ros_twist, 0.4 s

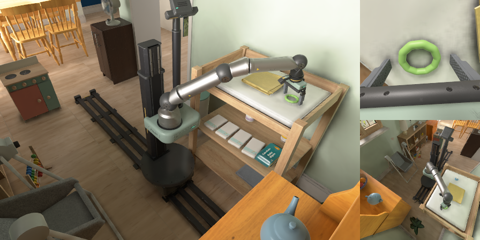R 549 474 921, 7 19 -98, -94 34 0, 110. Base. Camera 971 -728 1689, -57 50 -65, 65 76 1

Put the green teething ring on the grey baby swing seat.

twist: {linear: {x: 0.000, y: 0.000, z: -0.003}, angular: {x: 0.00, y: 0.00, z: 0.00}}
gripper: {position: 0.070}
cmd_vel: {linear: {x: 0.000, y: 0.000}, angular: {z: 0.000}}
